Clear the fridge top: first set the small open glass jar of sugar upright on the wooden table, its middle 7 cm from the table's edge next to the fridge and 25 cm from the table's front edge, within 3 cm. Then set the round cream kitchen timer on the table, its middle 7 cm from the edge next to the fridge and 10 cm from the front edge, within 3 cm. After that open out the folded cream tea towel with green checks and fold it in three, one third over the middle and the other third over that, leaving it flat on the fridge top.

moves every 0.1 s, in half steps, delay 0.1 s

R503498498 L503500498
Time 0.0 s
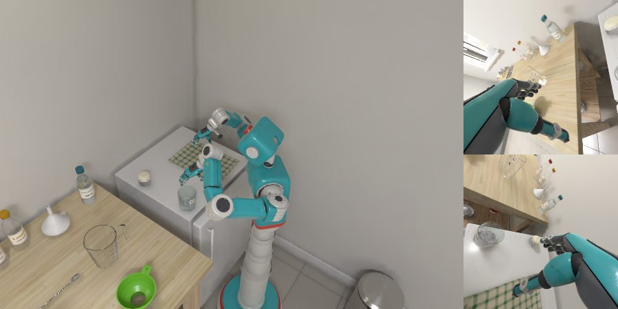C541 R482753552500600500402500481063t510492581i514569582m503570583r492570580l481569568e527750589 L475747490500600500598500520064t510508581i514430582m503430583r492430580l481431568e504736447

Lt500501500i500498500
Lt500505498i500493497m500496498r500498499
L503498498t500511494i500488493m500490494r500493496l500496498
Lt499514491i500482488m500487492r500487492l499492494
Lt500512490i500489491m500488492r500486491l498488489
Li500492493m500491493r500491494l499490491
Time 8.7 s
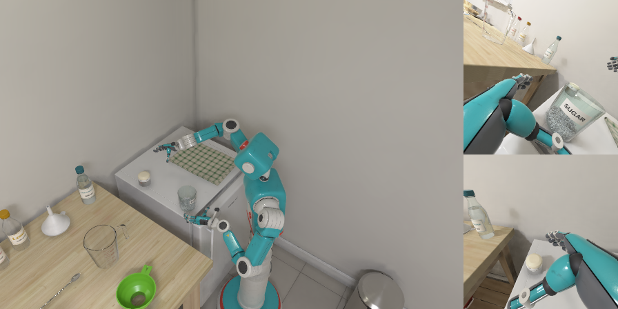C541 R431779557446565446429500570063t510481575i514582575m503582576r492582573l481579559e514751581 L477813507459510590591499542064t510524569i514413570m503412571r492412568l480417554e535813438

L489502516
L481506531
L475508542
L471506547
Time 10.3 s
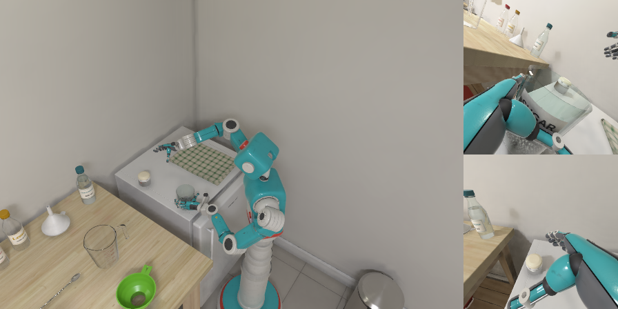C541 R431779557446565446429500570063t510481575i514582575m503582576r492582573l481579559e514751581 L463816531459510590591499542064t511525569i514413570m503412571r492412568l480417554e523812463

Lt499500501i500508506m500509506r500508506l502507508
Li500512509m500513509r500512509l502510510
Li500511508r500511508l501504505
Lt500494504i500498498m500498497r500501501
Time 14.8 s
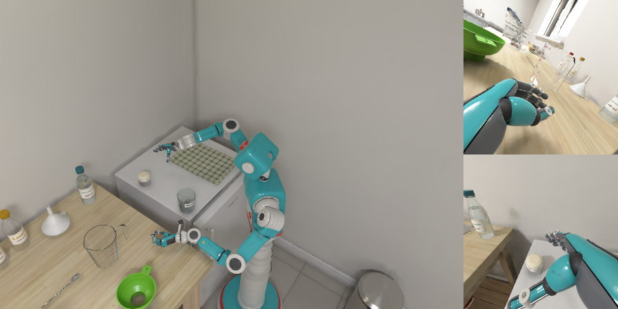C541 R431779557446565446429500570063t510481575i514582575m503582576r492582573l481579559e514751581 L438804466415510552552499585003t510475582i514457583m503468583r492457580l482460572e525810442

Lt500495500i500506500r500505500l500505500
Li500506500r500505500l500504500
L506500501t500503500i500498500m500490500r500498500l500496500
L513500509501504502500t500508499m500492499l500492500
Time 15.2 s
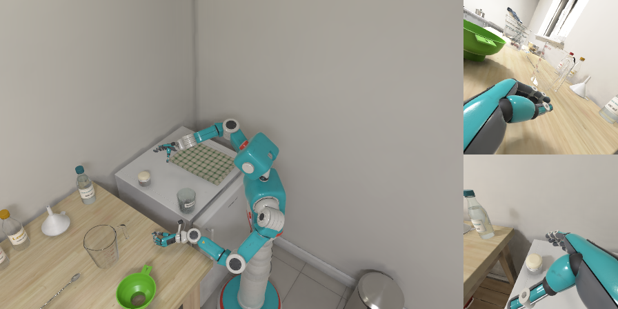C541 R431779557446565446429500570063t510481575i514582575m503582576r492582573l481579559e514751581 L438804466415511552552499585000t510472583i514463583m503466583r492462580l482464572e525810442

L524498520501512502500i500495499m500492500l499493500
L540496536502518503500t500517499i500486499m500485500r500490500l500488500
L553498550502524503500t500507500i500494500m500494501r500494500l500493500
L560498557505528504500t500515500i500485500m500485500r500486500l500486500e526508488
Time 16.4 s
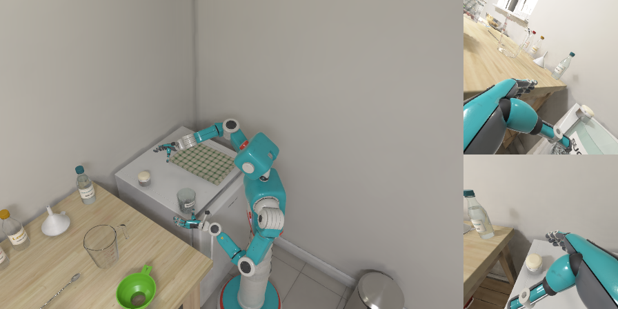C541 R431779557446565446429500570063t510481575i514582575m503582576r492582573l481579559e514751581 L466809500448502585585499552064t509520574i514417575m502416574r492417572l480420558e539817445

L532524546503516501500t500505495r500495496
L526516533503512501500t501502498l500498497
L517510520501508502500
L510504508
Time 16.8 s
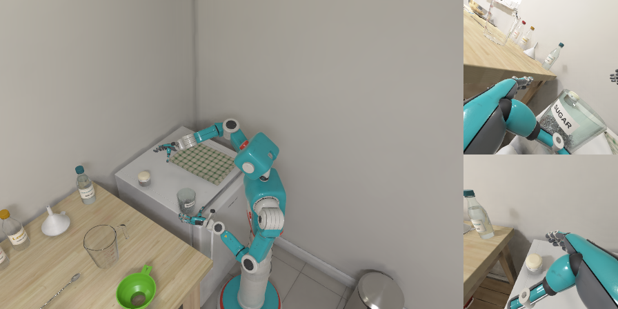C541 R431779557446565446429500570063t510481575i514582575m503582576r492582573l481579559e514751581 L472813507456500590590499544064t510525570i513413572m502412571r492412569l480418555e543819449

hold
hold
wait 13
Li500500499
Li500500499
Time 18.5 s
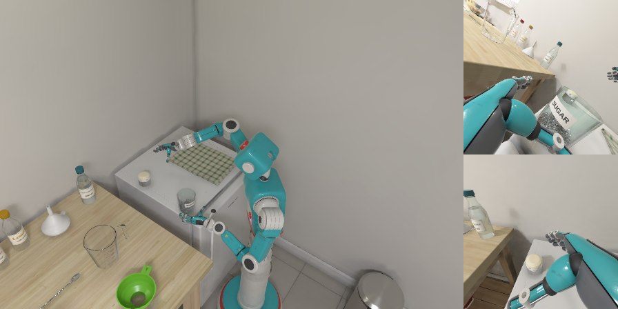C541 R431779557446565446429500570063t510481575i514582575m503582576r492582573l481579559e514751581 L472813508456500590590500544064t510525570i514412571m502412571r492412568l480417554e543819449

Li500499498
L503500501i501499498
L500500507i501498497
L494500516i500498497
L488500529i500498497
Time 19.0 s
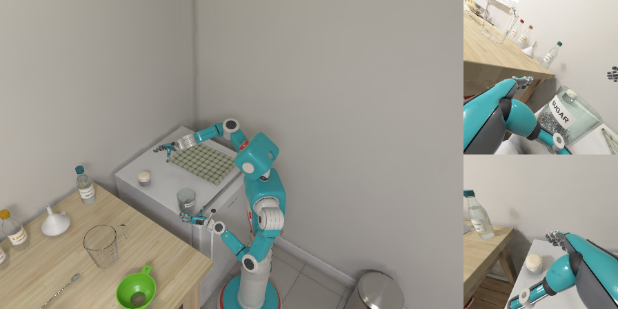C541 R431779557446565446429500570063t510481575i514582575m503582576r492582573l481579559e514751581 L471813509456500590590500544064t510525570i514413572m502412571r492412568l480417554e542820451

L482500540i500498497
L482500542i500498498
L484500538
L486500530
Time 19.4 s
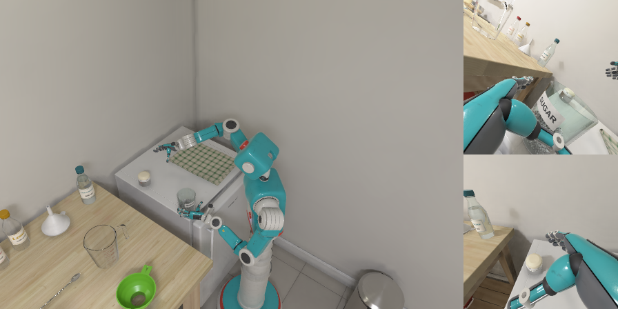C541 R431779557446565446429500570063t510481575i514582575m503582576r492582573l481579559e514751581 L468813516456500590590500544064t510525570i514413572m502412571r492412568l480417554e540820458

L489500524
L494500516
L496498509
hold
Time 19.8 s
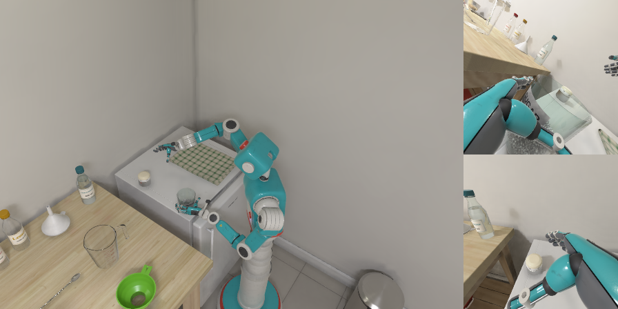C541 R431779557446565446429500570063t510481575i514582575m503582576r492582573l481579559e514751581 L465814522456500590590500544064t510525570i514413572m502412571r492412568l480417554e537819465

Li500499498
L502500499i500499498
Lt500495505i500513508m500512509r500512509l502510510
Lt500489508
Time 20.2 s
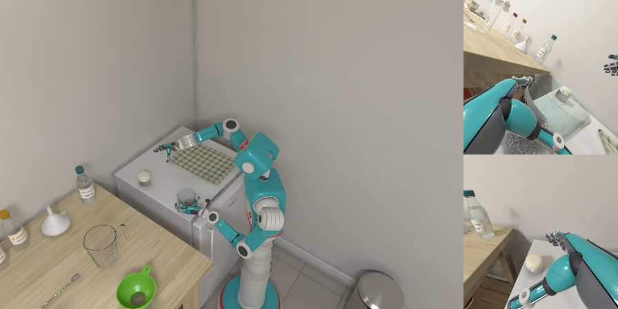C541 R431779557446565446429500570063t510481575i514582575m503582576r492582573l481579559e514751581 L465814523456500590590500544064t510525570i513413572m502412571r492412569l480417555e537819466

L503498498m500511507r500509506l501505505
Lt500496503i500505502m500502500r500507504l500504503
Lt500497501i500512505m500501499r500509504l500505503
hold
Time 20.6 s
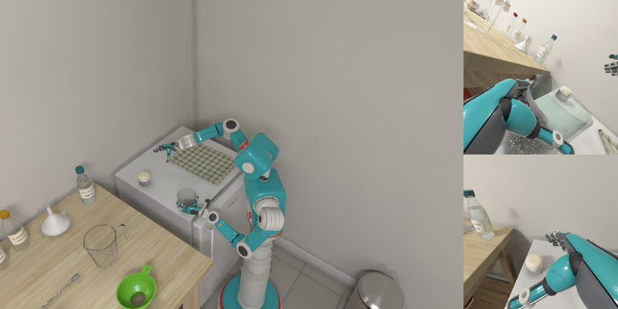C541 R431779557446565446429500570063t510481575i514582575m503582576r492582573l481579559e514751581 L465814523456500590590500544064t510520575i513424579m502423579r492425578l482428566e537819466

Li500508503
Lt499495503i500505502
hold
hold
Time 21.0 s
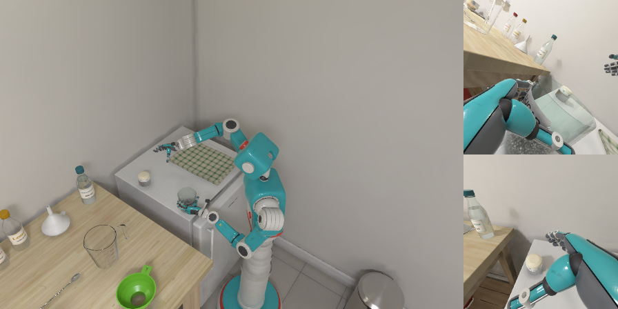C541 R431779557446565446429500570063t510481575i514582575m503582576r492582573l481579559e514751581 L465814523456500590590500544064t511521573i513428581m502424578r492430580l482434569e537819466

hold
hold
Lt498494503i500506502m500503502l499501501
hold
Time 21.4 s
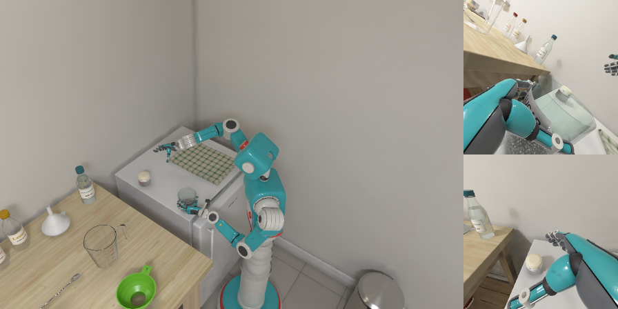C541 R431779557446565446429500570063t510481575i514582575m503582576r492582573l481579559e514751581 L465814523456500590590500544064t511517576i513428581m502424578r492430580l482433569e537819466

Lt498496501r500503501
hold
Lt498495502i500508502m500501500
Lt498495502i500509503m500502500r501505501l500502501
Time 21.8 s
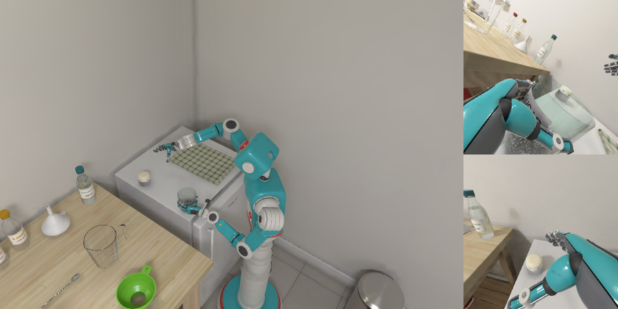C541 R431779557446565446429500570063t510481575i514582575m503582576r492582573l481579559e514751581 L465814523456500590590500544064t511516577i513428581m502427580r492430580l482434569e537819466

hold
Lt498493503i500510503
Lt498492503i500511503m500502501r500505501l500502501
Lt498490503i500511503
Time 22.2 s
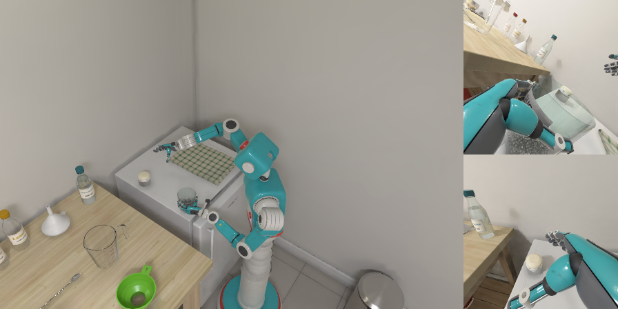C541 R431779557446565446429500570063t510481575i514582575m503582576r492582573l481579559e514751581 L465814523456500590590500544064t510516577i513429581m502428580r492430580l482434569e537819466

Lt498485505i500514502m500505502r500505501l500503501
hold
Lt498483504i500514502m500505501r500506501
Lt498481505i500514502r500506501l500497499
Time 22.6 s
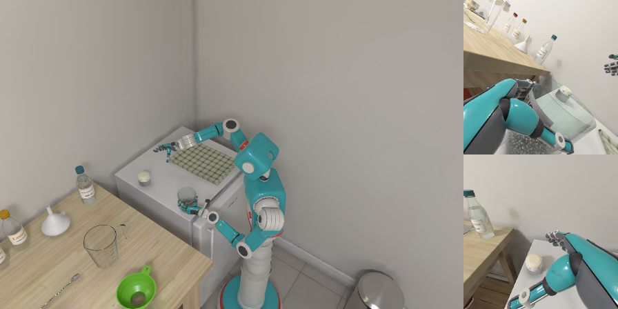C541 R431779557446565446429500570063t510481575i514582575m503582576r492582573l481579559e514751581 L465814523456500590590500544064t510516578i513431581m502430582r492431581l482435570e537819466

hold
Lt497481504i500517502m500507501r501508502l500499500
Lt498479504i500518502m500508501r501509502l500499500
Lt498478504i500519502l500501501
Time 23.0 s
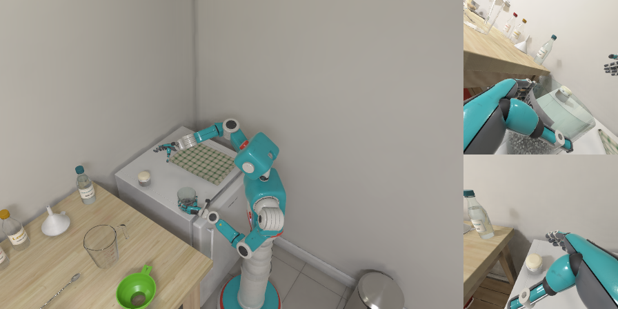C541 R431779557446565446429500570063t510481575i514582575m503582576r492582573l481579559e514751581 L465814523456500590590500544064t510515578i513430581m502429581r492431581l482433569e537819466

hold
L502494499t498476504i500521502m500511502l500502501e489498493
L502490499e484496489
L503486498
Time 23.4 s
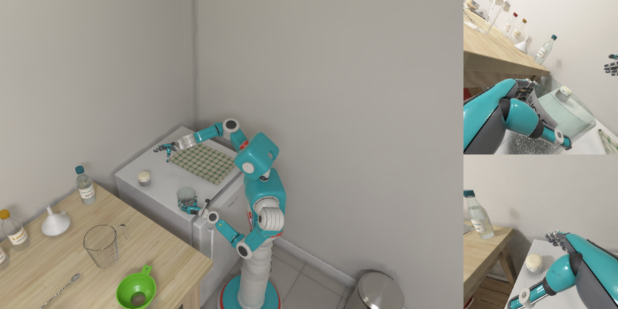C541 R431779557446565446429500570063t510481575i514582575m503582576r492582573l481579559e514751581 L465813523456500590590500544064t509513579i513431581m502431582r492432581l482435569e536819464

L503482498t500477504r500509501
L503484498
L503486498t503477504i500518501l500501501
Lt503482504i500515501m501508501
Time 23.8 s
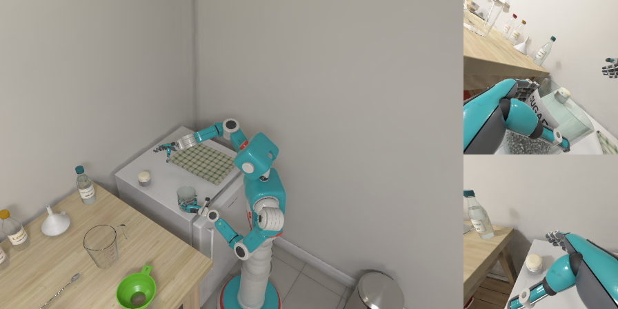C541 R431779557446565446429500570063t510481575i514582575m503582576r492582573l481579559e514751581 L465811523456500590590500544064t507513579i513433582m502431583r491432581l482435569e534818463

Lt503489503i500511501m501506501r500507501
Lt502483503i500515500m501509500l500501501
hold
hold
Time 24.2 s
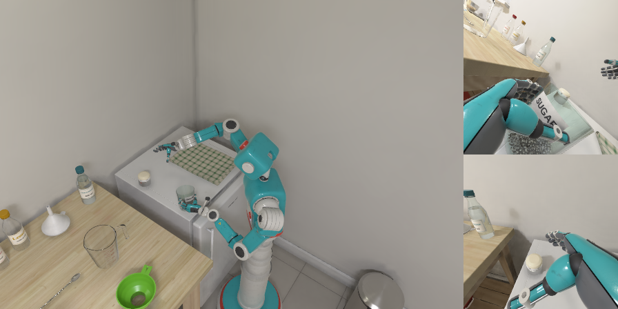C541 R431779557446565446429500570063t510481575i514582575m503582576r492582573l481579559e514751581 L465810523456500590590500544064t509510580i514438582m502436584r491435581l482437570e534818463

hold
hold
hold
hold
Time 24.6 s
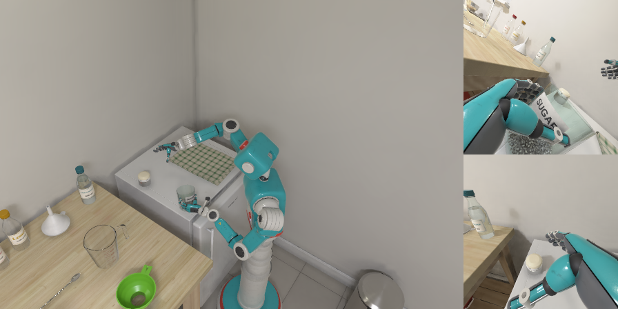C541 R431779557446565446429500570063t510481575i514582575m503582576r492582573l481579559e514751581 L465810523456500590590500544064t509511580i514439583m503437584r491436582l482437571e534818463

R509504499498498501500 L502500499
R515510498494494502500t500498499i500501499m500501499r500501499l500501499 L502504499
R522520498490486504500 L504508500
R527528497489482505500t500498498i500502498m500502498r500502498l500502499 L504512500t501486503i499510500m500505500r501502500
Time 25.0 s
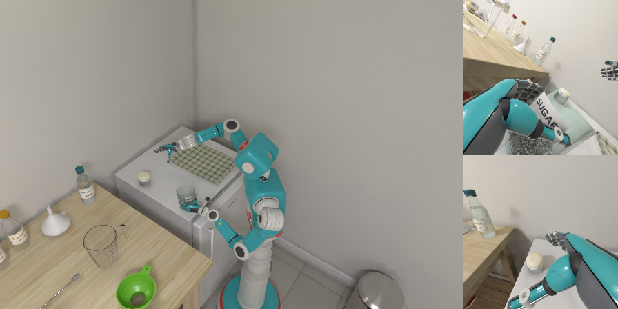C541 R433781557448563442427501568063t510480574i514582575m503582575r492583573l481579558e516755583 L465811523456500590590500544064t510511580i514439583m503437584r491437582l482437571e535818463

R530532495487480506500m500502499 L503512498t500495501i499503500m500501500r500501500
R532534494484478505500t500498498i500502498m500502498r500502499l500501499 L502508496t499501500i500499500m500499500r500498500l500499500
R532536494484476505500 L502504496t499503499i500498500m500497500r500495500l500497499
R533536496484476505500i500502499m500502499r500502499l499502497 L502502496t499504498i500498500m500497500
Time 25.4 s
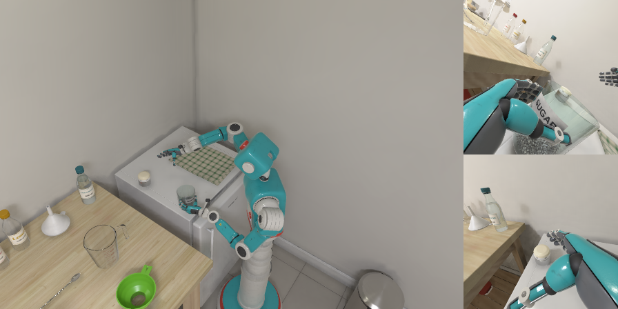C541 R439788556455554429417505556063t510478572i514584573m502584573r492585571l480580558e521763587 L465813522456500590590500544064t510512580i514436582m503435584r491436582l482436570e536819464

R533534496485478507500t500499499 L503502498t501505498i500494500m500494499r500493498l500495497
R533534496487478506500t500499498i500502498m500502498r500502498l499502497 L504502495t500502498i500491497m500492497r500492496l499492495
R535534495487478506500i500501499m500501499 Lt500507496i500481490m500484491r500483489l499486489
R535530492485478507500t500499499i500502499m500502499 L504500495t500504497i500494496m500493496r500494496l500495496
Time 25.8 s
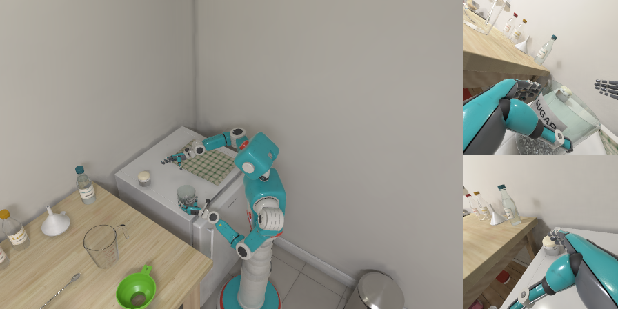C541 R444795556466544417409506541063t510476570i514586571m502586572r492587569l480581557e525773588 L465814522456500590590500544064t510517577i514428581m503428582r492427579l482430567e537819464

R535528488485478507500i500501499r500501499 Lt499505496i500487491m500488491r500491494l498490490
R534528486485478507500 Lt498505494i501489491m500491493r500493494
R533528481487478506500 L501500497500504500500i501489491r500492494
R531526478487480506500 L500500496500510500500t500503497
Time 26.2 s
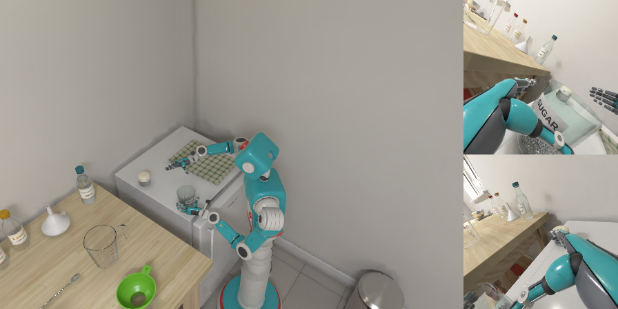C541 R451802554477533408404506526063t510476570i514587570m502588571r492588568l480582556e530788585 L465814522457500590590500543064t508523572i514415574m503414572r492415570l480421559e537819463

R530524476487482506500 L498498494498520501500t502501499
R527524476489482505500 L497498492497526499500i500498497l500498497
R527524476489482505500 L495500492497530499500
R527522478489482505500 L494502490497532499500l499498497
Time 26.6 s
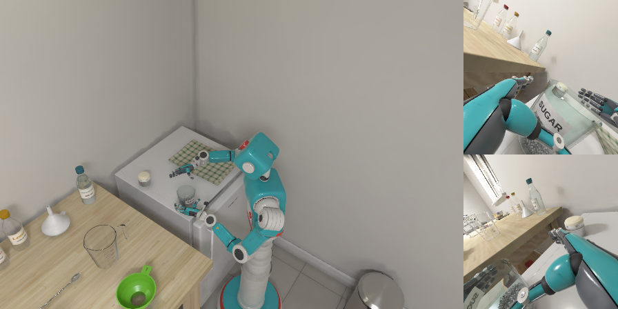C541 R457807549489524404401503512063t510476570i514587570m502588571r492588568l480582555e532797581 L465814521471501596596500529064t510525570i514412571m503412570r492412568l480419557e529816455

R528522480488482503500 L495502489497530499500l499498497
R525522480488482503500 L496500490497528499500
R521518484492486503500 L497498492499522498500
R515510490495492503500 L498498494500514500500
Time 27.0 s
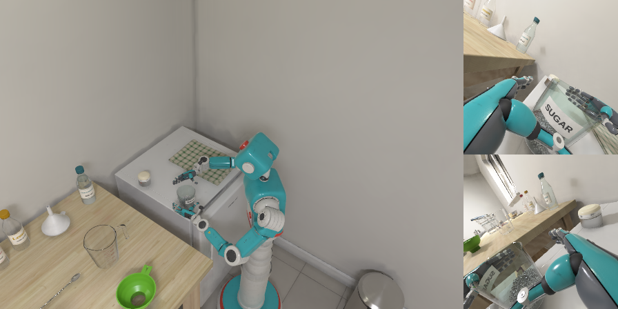C541 R462812544501515401400501499063t510476570i514587570m502588571r492588568l480582555e532802577 L463815519492503600600500508064t510525570i514412571m503412570r492412568l480418556e522810449

R510504494 L500500496500508500500
hold
L503498498i500499498
Li500499498
